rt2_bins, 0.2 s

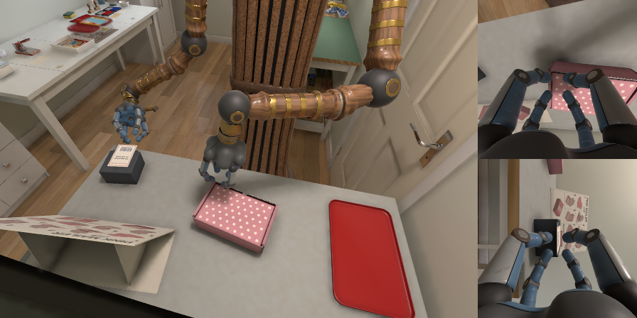R 345 -511 81, 88 46 -10, 40 -62 68, 36, tips 0 -28 179, 28 0 179, 0 28 179, -28 0 179. L 501 -85 132, 3 -14 -99, -59 80 -13, 39, tips 0 29 179, 30 0 179, 0 -30 179, -30 0 179. Base. Camera 948 48 751, -65 -11 -75, -20 98 3

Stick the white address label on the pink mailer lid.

0 128 128 128 128 128 128 208 128 128 128 128 128 128 128 128 128 128 128 128 121 83 131 108 128 134 217 128 126 128 125 128 128 128 131 128 131 128 128 128 128 128
